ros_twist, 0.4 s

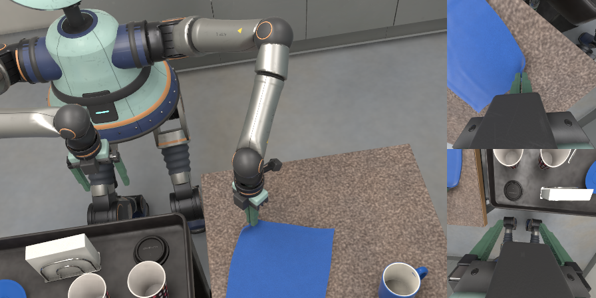R 410 34 978, 0 0 -100, 0 -100 0, 80. L 457 354 791, 8 -3 -100, -77 -63 -4, 2. Camera 1091 345 1979, -59 -3 -81, 10 99 -11

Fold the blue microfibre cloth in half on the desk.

right_twist: {linear: {x: 0.000, y: 0.000, z: 0.000}, angular: {x: 0.00, y: 0.00, z: 0.00}}
right_gripper: {position: 0.080}
left_twist: {linear: {x: 0.090, y: 0.074, z: 0.049}, angular: {x: -0.17, y: -0.22, z: 0.64}}
left_gripper: {position: 0.002}
